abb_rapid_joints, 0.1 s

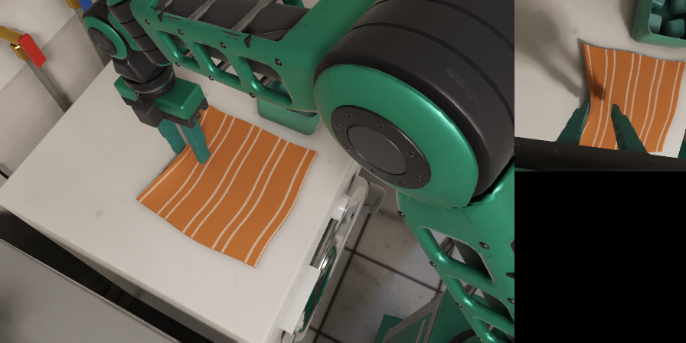R joints 3 30 -13 90 -12 67 -93, 843 -177 894, -14 1 -99, -99 2 14, 44. Camera 534 93 1527, 26 -40 -88, -88 -46 -5
MoveAbsJ [3.4,30.3,-12.9,90.5,-12.3,66.5,-92.7], vmax, fine, tool0;
g_MoveTo 43.9;

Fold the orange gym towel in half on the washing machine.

MoveAbsJ [2.8,28.7,-13.9,94.6,-11.9,60.8,-93.7], vmax, fine, tool0;
g_MoveTo 27.9;
